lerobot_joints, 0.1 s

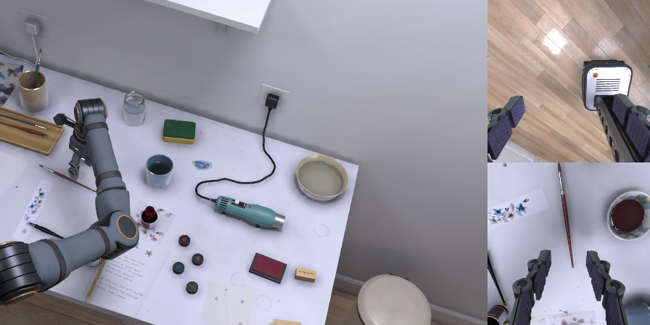R joints 20 54 80 58 -100 -35, 489 -506 836, 8 10 -99, 47 -88 -5, 47. L joints -1 136 118 132 -70 21, 402 337 1049, 0 0 -100, 0 -100 0, 106. Torso joints 636. Camera -602 -135 2336, 48 -41 -78, -49 -86 15
{"right_j1.pos": 20.0, "right_j2.pos": 54.3, "right_j3.pos": 79.6, "right_j4.pos": 58.4, "right_j5.pos": -99.8, "right_j6.pos": -35.4, "right_grip.pos": 44, "left_j1.pos": -0.6, "left_j2.pos": 135.6, "left_j3.pos": 118.1, "left_j4.pos": 131.8, "left_j5.pos": -69.8, "left_j6.pos": 20.6, "left_grip.pos": 100, "t1.pos": 635.9}

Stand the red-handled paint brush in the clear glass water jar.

{"right_j1.pos": 20.0, "right_j2.pos": 52.1, "right_j3.pos": 80.8, "right_j4.pos": 56.1, "right_j5.pos": -97.7, "right_j6.pos": -42.5, "right_grip.pos": 42, "left_j1.pos": -0.5, "left_j2.pos": 135.5, "left_j3.pos": 118.1, "left_j4.pos": 131.7, "left_j5.pos": -69.8, "left_j6.pos": 20.6, "left_grip.pos": 100, "t1.pos": 636.0}
